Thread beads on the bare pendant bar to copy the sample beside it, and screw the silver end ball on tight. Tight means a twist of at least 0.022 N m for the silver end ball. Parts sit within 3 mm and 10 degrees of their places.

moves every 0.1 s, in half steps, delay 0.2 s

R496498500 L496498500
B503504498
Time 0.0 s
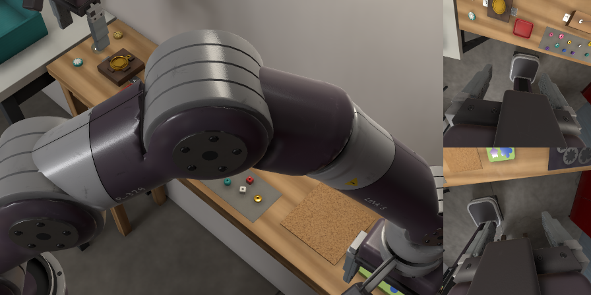C554 R546681318500600500578500437094e493578314 L425683452500600500578500437094e394576415

B512512494
B523523489
R497496510 L497504510 B532532484
B536536482
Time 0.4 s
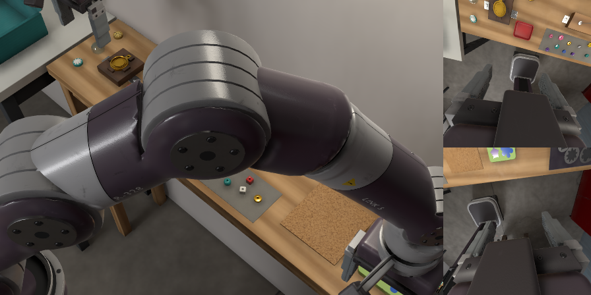C554 R544681320500600501577501436094e491578320 L426682457500600501577501436094e395576422

B536536483
B531531485
B522522489
B510511494
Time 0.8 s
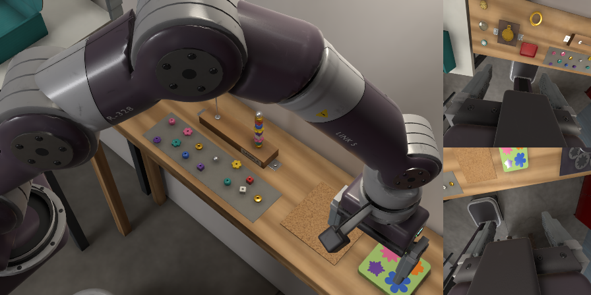C554 R542681337500600499573500432094e489579335 L431684480500600499573500432094e398576443

hold
hold
hold
hold
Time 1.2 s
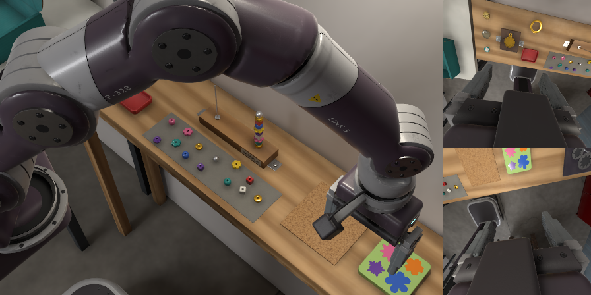C554 R541681336500600500572500431094e488578337 L431683480500600500572500431094e398575446

hold
hold
R496496498
hold
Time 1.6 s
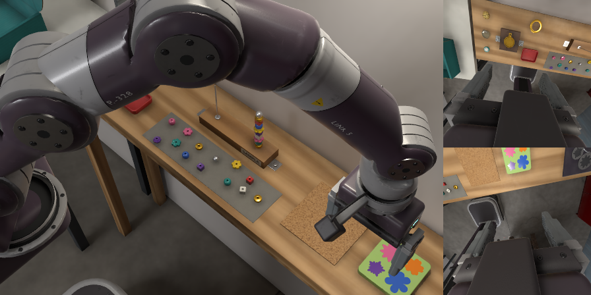C554 R542681338500600500573500431094e488579338 L432684482500600500573500431094e398576446

hold
R489506513500498500460
R480516534500496500460
R468528552500496498460
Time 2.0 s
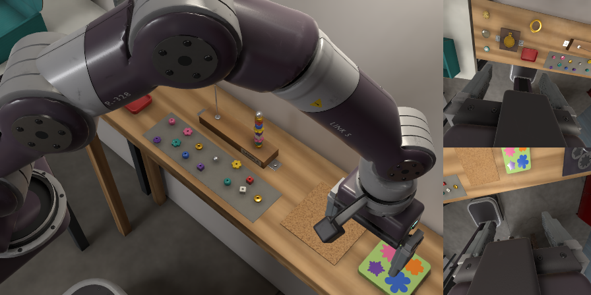C554 R541682338500600500573500432074e488578338 L432683481500600500573500431094e398576446

R455538565500496498474
R449542574
R449546574500496500500
R449550574
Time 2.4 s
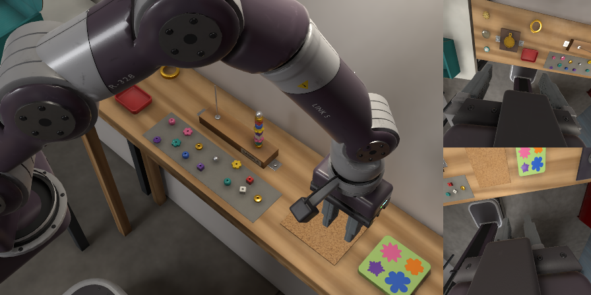C554 R533690352501600500575499433028e488579346 L432683481500600500573500431094e398576446

R451552574502496500500
R451554572502496500500
R451558570502496500500
R451562568502496500500
